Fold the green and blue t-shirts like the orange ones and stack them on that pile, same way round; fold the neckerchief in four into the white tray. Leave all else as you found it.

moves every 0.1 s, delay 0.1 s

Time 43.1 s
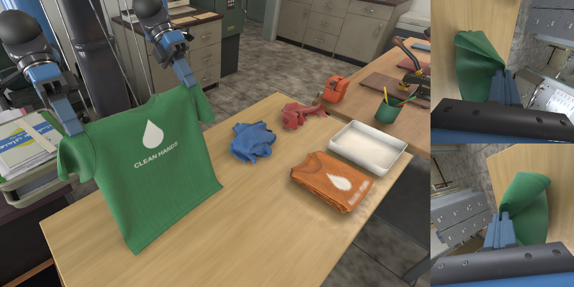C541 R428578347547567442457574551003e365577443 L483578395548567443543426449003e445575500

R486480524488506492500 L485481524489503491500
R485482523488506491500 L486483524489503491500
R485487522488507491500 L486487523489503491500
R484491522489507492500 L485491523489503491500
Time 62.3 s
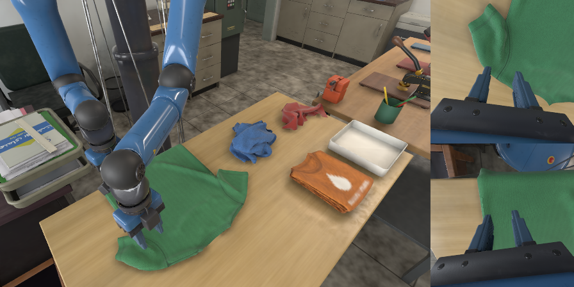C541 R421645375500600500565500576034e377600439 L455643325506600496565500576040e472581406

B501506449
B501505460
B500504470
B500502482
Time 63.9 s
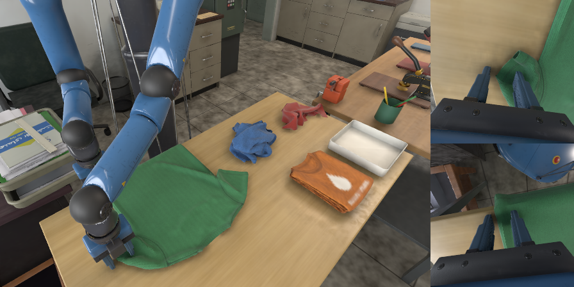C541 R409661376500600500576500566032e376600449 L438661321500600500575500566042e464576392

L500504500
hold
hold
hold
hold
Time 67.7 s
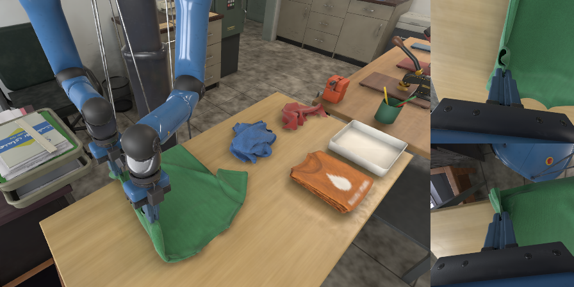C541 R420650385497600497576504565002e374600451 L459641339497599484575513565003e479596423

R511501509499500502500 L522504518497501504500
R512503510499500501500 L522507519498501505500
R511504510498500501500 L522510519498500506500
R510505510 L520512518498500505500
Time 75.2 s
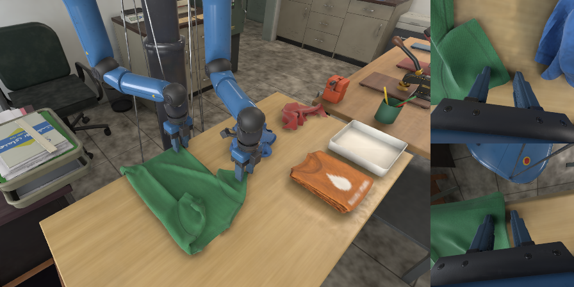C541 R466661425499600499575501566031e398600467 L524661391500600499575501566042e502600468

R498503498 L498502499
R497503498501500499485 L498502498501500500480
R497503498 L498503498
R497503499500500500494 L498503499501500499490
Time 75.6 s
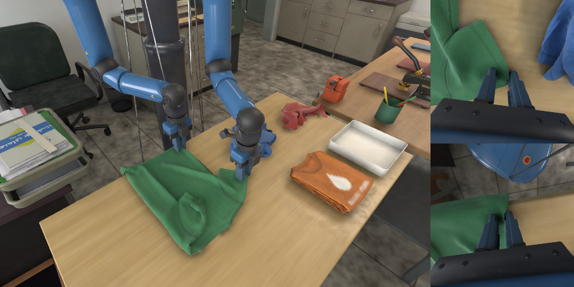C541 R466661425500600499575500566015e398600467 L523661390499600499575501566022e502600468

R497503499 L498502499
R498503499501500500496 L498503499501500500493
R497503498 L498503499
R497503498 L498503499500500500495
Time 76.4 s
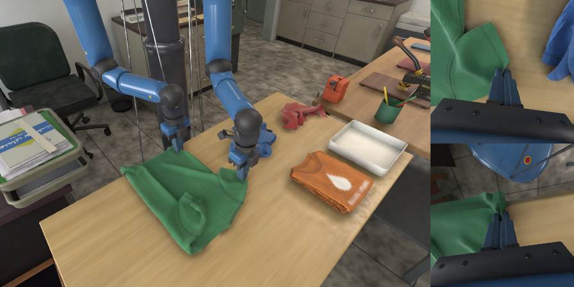C541 R464661424500600499575500566004e397600467 L522661389500600499575501566003e502600467

hold
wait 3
R498500499 L498495500
R498496499 L497487499499500499500
R498491499 L495479496498500498500
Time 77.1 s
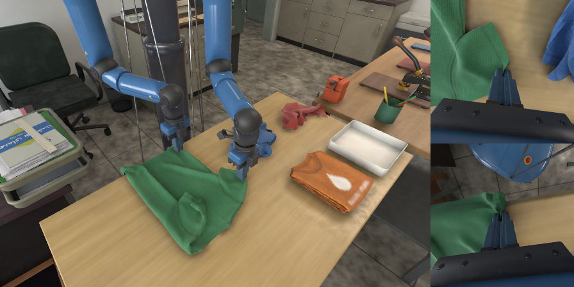C541 R464661424500600500575500566004e397600467 L521660389500600499575501566003e502600467

R498489499500500500495 L493475494498500498500
R498489498 L491476492498500498500
R497489498 L489479491498500497500
R496490496501500499500 L487481489499500497500
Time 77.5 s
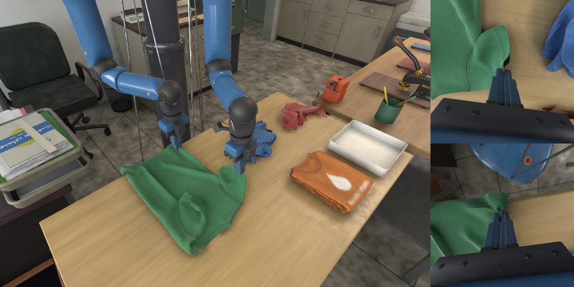C541 R463657423500600500575500566003e397600468 L518650386503600496575501566003e502600467

R495492495 L484483486500501497500
R493492493501500499500 L479484481501501496500
R490492491502500498500 L475485478501500495500
R489493490502500498500 L473487476500500496500
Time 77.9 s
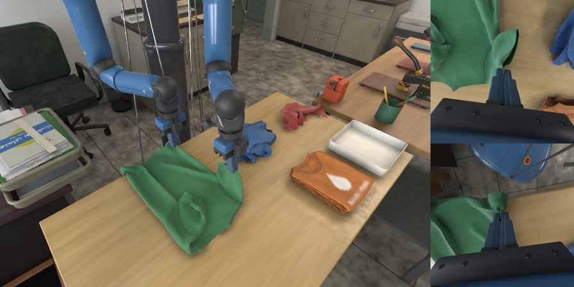C541 R461653421501600501575498566002e396600468 L511643380509600495575497566003e502599461

R489495490501500498500 L472490476500500496500
R488497490501500498500 L473493476501500496500
R489498490502500498500 L474497477502500497500
R490500490502500498500 L475502478503500499500
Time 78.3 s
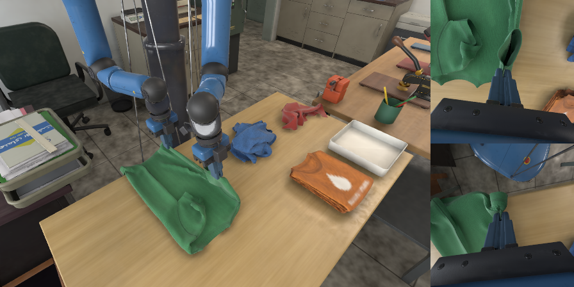C541 R456650416505600504575494566002e395600468 L499638369516599496575491566003e498597449

R490502490502500498500 L475507478503500500500
R489504491502500498500 L475510478503500500500
R490505491502500498500 L476512479503500500500
R491505491502500497500 L478513481504500500500
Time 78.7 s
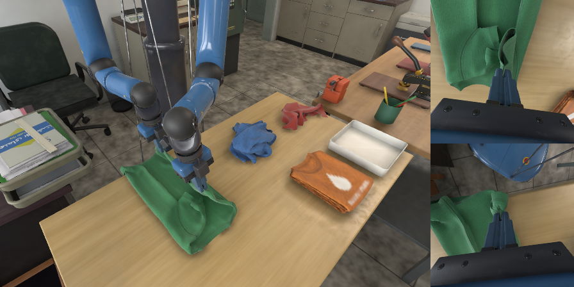C541 R451651412508599507575489566002e395600468 L487641359517598501574486565003e493592436

R492505492502500497500 L481513483504500500500
R493506494502500498500 L484513485
R494506495502500498500 L486513488501500500500
R494506495502500497500 L487512489502500500500
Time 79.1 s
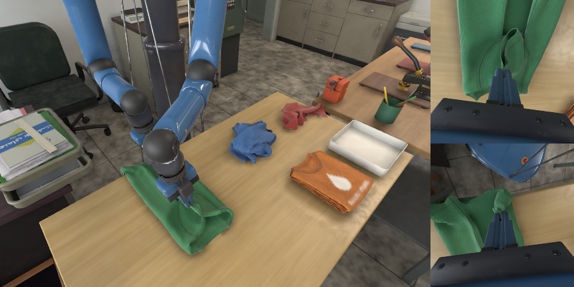C541 R447654408512599510574484565002e395600468 L479647352518598507574482565003e488585425

R495506496502500497500 L488512489
R496506497502500498500 L490512492501499500500
R496506497502500498500 L493512494501500500500
R497505498502500498500 L495509496501500500500
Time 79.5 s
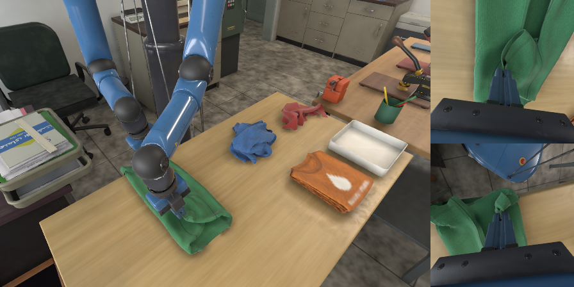C541 R445656406516598514573479565002e395600467 L474653347518598510574480565003e485579417

R499503499 L497507498
hold
R500500500
hold
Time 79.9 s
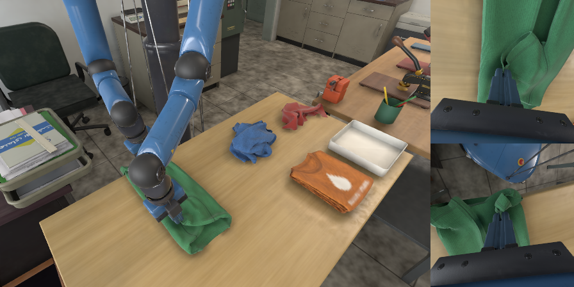C541 R444658406518597515573476564002e395600467 L472656346518598510574479565003e483576413

L500500500
hold
hold
hold
hold
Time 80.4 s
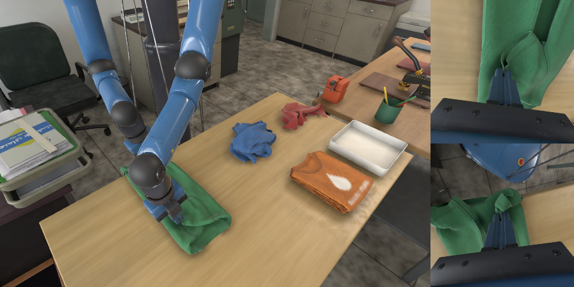C541 R444658406518597515573477564002e395600467 L472656346518598510574479565003e483576413

hold
L500500499
hold
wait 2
R498501499500500500514 L498500499500500501514
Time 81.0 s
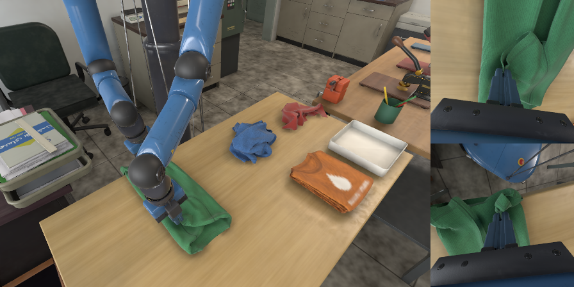C541 R444658406518597515573477564002e395600467 L472656346518598510574479565003e483575413

R497502498499500501517 L497501497499500502521
R495502497 L496501496498500503500
R494501497498500502525 L494501496497500503531
R493501496497500503500 L493500494496500504500
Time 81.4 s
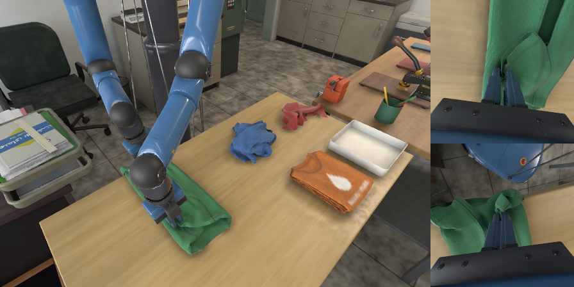C541 R443659405516598514573478564008e395600467 L471657344515599508574483565019e483575413

R492500496497500504514 L492499493496500505510
R490499495496500505500 L490499492496500505500
R488498494496500505500 L488498490495500505500
R486498492496500505500 L488496489495500505500
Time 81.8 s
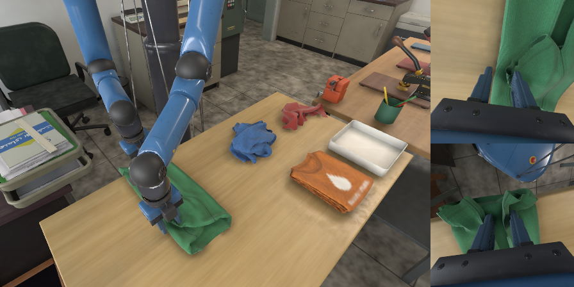C541 R439659402510599509574487565029e395600467 L466656341508600502575493566036e484576414

R486495490496500505510 L491493491495500504507
R488488488496500504500 L499487493496500502500
R491481485497500503507 L508483496497500499505
R494475482497500503500 L516478497498500498500
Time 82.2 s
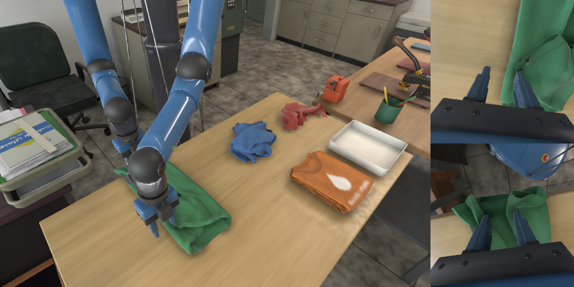C541 R433655398504600503575495566046e395600467 L464652337503600495575500566048e484577415

R497472481498500503503 L520474497498500498500
R499474484499500502500 L520477498498500498500
R500479487499500501500 L517482499
R500488493499500501500 L509490500
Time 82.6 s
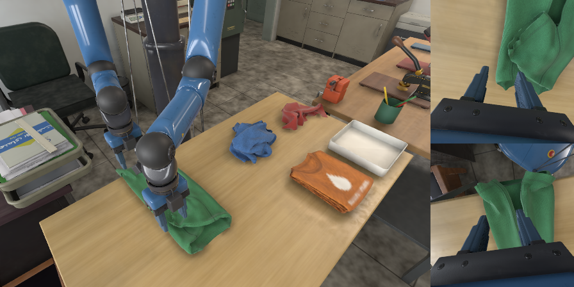C541 R432643390500600500575499566050e397600461 L472642336506600492575501566048e487580418

L502497501500500499505
L500500501
hold
hold
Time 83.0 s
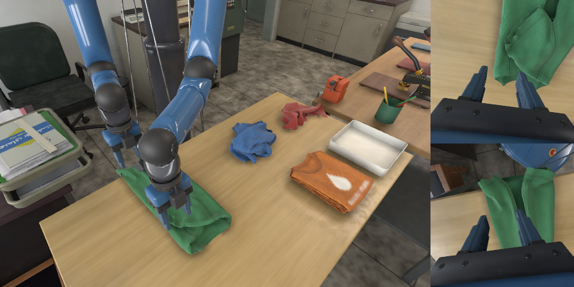C541 R431642389500600500575500566050e398599460 L474640336507599492575500566053e488581419

R500500500 L500500500500500500497
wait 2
B501499501
L500499500 B503496508
B506489521
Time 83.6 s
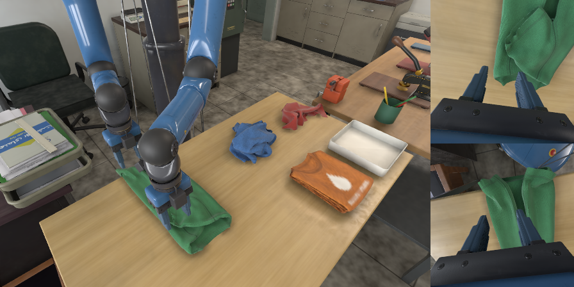C541 R431642389500600500575500566050e398599459 L474640336507599492575500566050e488581419

B511482536
B516476548
B519472558
B521468565
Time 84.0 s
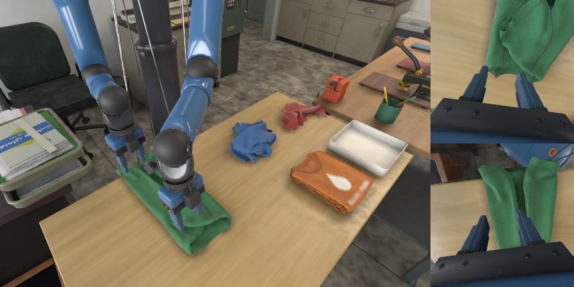C541 R435641383500600499568501573050e395599450 L483640335508599493568500573050e488581418

B523466570
B523467570
B521469566
B518472558
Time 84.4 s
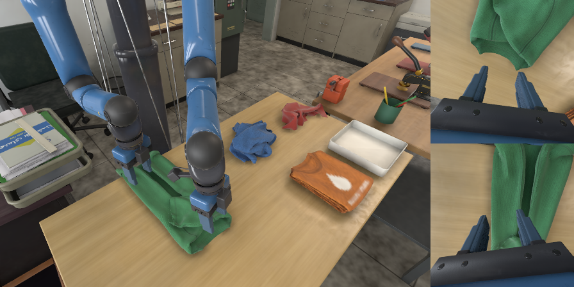C541 R444642372500600500551500586050e391599429 L501640335509599495551500586050e489581418

B515477549
B511483536
B507489522
hold
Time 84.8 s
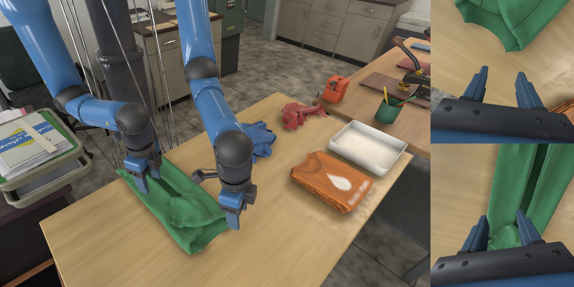C541 R452642365500600500537500593050e391599414 L514641337510599496538500593050e489581418

hold
hold
hold
hold
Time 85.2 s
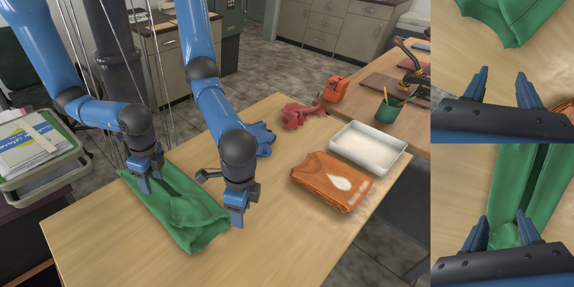C541 R453641365500600500536501593050e391599412 L515640338510599496536500593050e489581418

hold
R501500496500498500500 L501500500500505500500
R502500493500496499505 L502500502500510500505
R503499490500495499500 L503500504500513500500
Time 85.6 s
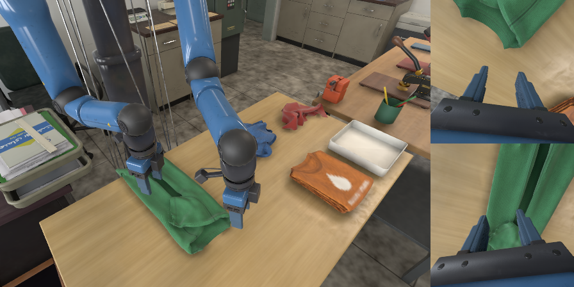C541 R453642364500600500535500594050e391599412 L515640338510599496539500592050e489581418

R504499488500493499503 L502500504500516500503
R505500487500492498500 L502500503500518500500
R505500487500493498504 L501501503500518500504
R505500487499493499500 L501500503500518500500
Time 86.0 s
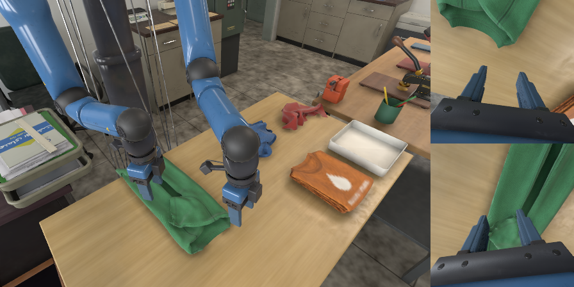C541 R455642359502600500525499597050e393599409 L516640339508599494560500580055e490583420

R506500487499493499505 L501500503500517501500
R506500488500493499500 L500501503500517501500
R507500488500493498506 L500501503500518500500
R507500488500492498500 L499501503500518500500
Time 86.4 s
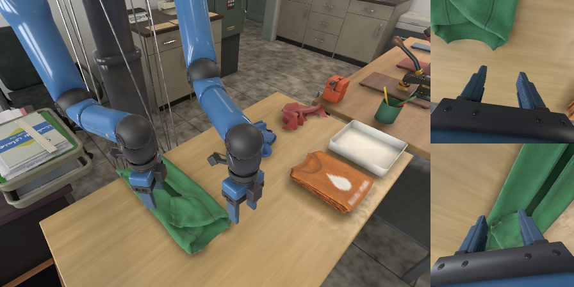C541 R457642353504600500515499599055e396598406 L516641341506599492579501561054e490584422

R508500488500492499500 L498501503500517500503
R508500488499493499500 L498501502500517500500
R508500489499493498500 L498502502500518500500
R509500489500493498500 L498502503500518500500
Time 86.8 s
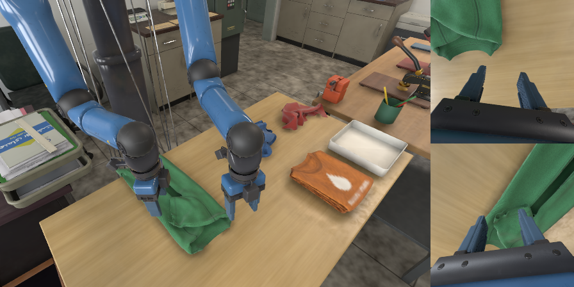C541 R461642347506600500502500600056e400596401 L516642342503599490594501534057e490585424

R509501489500493499503 L498501503500517500500
R509501488500493499500 L498501503500517500500
R509501489500493498504 L498502503500517500503
R510500489500493498500 L497502503500517501500
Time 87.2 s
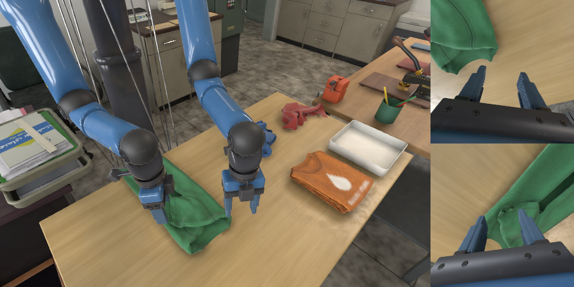C541 R465643343508600501492499600056e403595398 L515642343500599490599501510057e490586425

R510500489499492499500 L497502503500518501504
R510501489499490499500 L497502503500518499500
R510502489499489499500 L497503502500517498500
R511502489499488499500 L496503502500517499500
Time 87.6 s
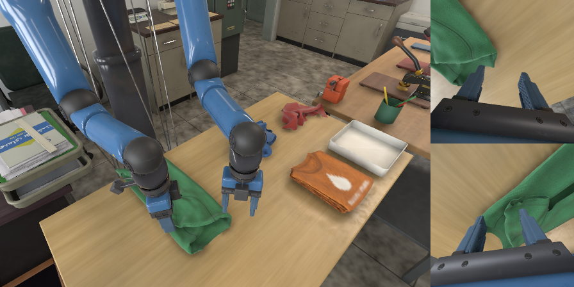C541 R469643338510599502479500598060e407592393 L514643344497599490598501483061e490586426

R512503490498487500504 L495504502499518499500
R513505490498487500500 L493505501499518498500
R513505491499487499505 L492505501500517498504
R514505490499487499500 L492506501500517498500
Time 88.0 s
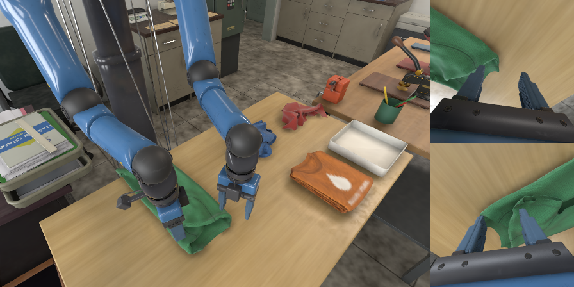C541 R474645333510600502460502592060e412589388 L511645345497599490590498456061e489587427

R514506490498487500500 L491506501499517498500
R514506492498488500500 L491506500499516499500
R513505493499489499500 L492505500500515499500
R510504493499491499500 L494504500500512499500
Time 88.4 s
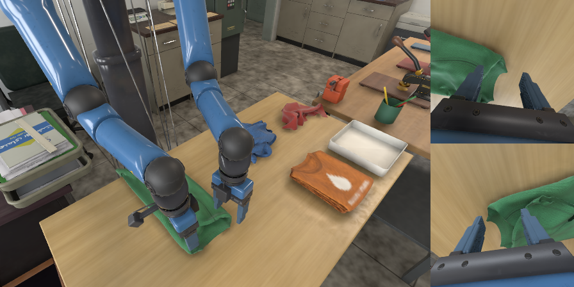C541 R481648329510600502443504582065e418584384 L508648345497599490576496435065e488588428

R507503495499494500504 L495503500499508499500
R504501498499497500500 L497501500499504499500
L499500501500502500504
R500499500500500500497
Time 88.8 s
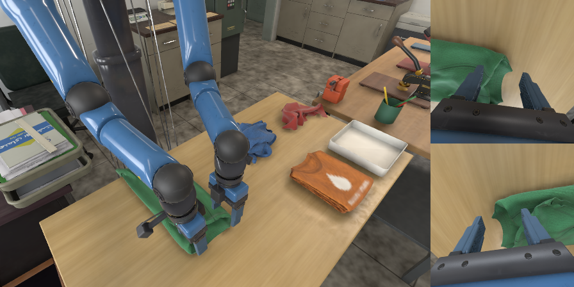C541 R484649327510599502435505576069e421581381 L506650345497599490566494425065e487588428

hold
hold
L500499500500499500497
R499500501
